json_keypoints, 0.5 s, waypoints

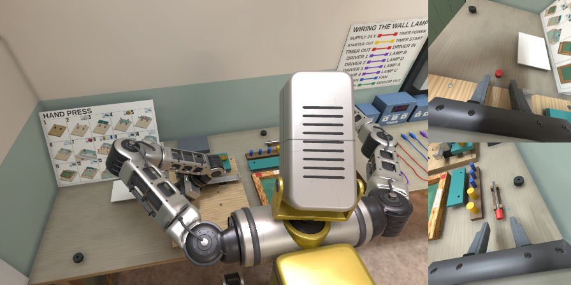R 580 -271 48, 1 74 -67, 100 -1 0, 40. L 339 315 51, 0 77 -64, 100 -1 0, 38. Base. Camera -216 229 814, 72 -10 -68, -17 -99 -3
{"right": {"points": [579.1, -359.7, 128.5, 549.7, -270.4, 48.0, 609.9, -270.8, 48.2]}, "left": {"points": [339.2, 222.5, 127.5, 368.3, 315.0, 51.1, 310.7, 315.3, 51.3]}, "base": [0.0, 0.0, 0.000]}

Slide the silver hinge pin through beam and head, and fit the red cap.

{"right": {"points": [579.4, -355.7, 125.2, 550.0, -266.4, 44.7, 610.1, -266.7, 44.9]}, "left": {"points": [339.3, 225.1, 112.1, 368.3, 319.5, 38.2, 310.7, 319.9, 38.4]}, "base": [0.0, 0.1, 0.000]}
